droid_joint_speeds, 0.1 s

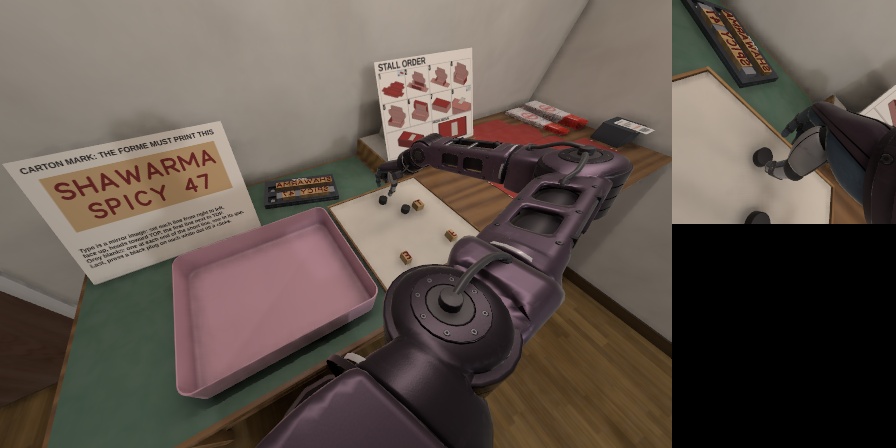R joints 78 106 -96 92 90 -35 5, 343 -576 68, 0 0 -100, 95 -30 0, 25, tips 13 13 104, 13 66 105, 5 37 62, -8 34 55, -18 33 50. Torso joints 604. Base. Head -49 49. Camera 101 -63 523, 43 -50 -75, -76 -65 0

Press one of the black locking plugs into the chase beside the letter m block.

[-0.11, -0.12, -0.25, -0.09, 0.02, 0.37, 0.03, 0.69, 0.000, 0.000, 0.000, 0.000, 0.000, 0.000, 0.000, 0.000, 0.000, 0.000, 0.000, 0.000, 0.000, 0.000, 0.000, 0.000, 0.000, 0.000, 0.00, 0.00, 0.00]
